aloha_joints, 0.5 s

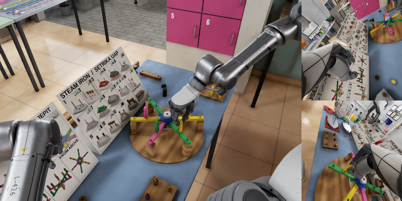R joints 108 44 -99 121 98 -24 5, 503 85 148, 0 5 -100, 0 100 5, 0, tips 17 40 134, 18 61 135, 7 48 68, -11 47 61. L joints 110 120 -103 119 110 -56 -6, 484 533 243, 0 0 -100, -92 40 0, 32, tips 15 -27 134, 25 -75 135, 7 -75 135, -11 -44 71. Torso joints 625. Base. Camera -8 464 804, 68 -34 -66, -46 -89 -2
[1.926, 2.086, -1.804, 2.071, 1.912, -0.969, -0.112, 0.31, 0.015, -0.027, 0.134, 0.025, -0.075, 0.135, 0.007, -0.075, 0.135, -0.011, -0.044, 0.071, 1.877, 0.773, -1.727, 2.116, 1.712, -0.426, 0.095, 0.00, 0.017, 0.040, 0.134, 0.018, 0.061, 0.135, 0.007, 0.048, 0.068, -0.011, 0.047, 0.061, 0.625, 0.000, 0.000, 0.000]

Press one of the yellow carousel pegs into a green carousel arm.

[1.926, 2.088, -1.802, 2.073, 1.912, -0.970, -0.112, 0.31, 0.014, -0.026, 0.134, 0.025, -0.074, 0.135, 0.007, -0.076, 0.135, -0.011, -0.044, 0.071, 1.881, 0.777, -1.717, 2.117, 1.725, -0.435, 0.090, 0.00, 0.021, 0.066, 0.123, 0.022, 0.035, 0.123, 0.007, 0.048, 0.068, -0.011, 0.047, 0.061, 0.626, 0.000, 0.000, 0.000]
